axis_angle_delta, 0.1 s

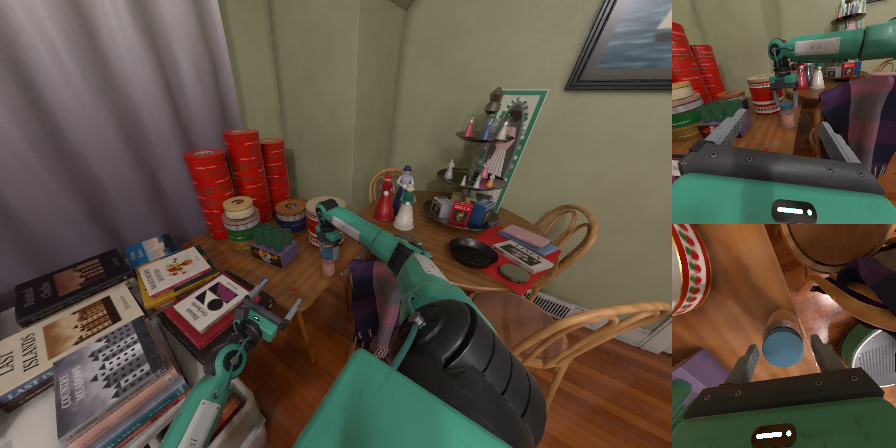R 578 -679 115, -1 0 -100, -98 21 1, 77. L 505 -353 207, 22 -98 0, -93 -21 -28, 107. Camera 107 -77 722, 50 -69 -52, -81 -58 0

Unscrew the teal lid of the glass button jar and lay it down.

right position: -0.1 0.0 0.0; rotation: 0.67 0.74 0.04 0.1; gripper: 3.7
left position: 0.0 0.0 0.0
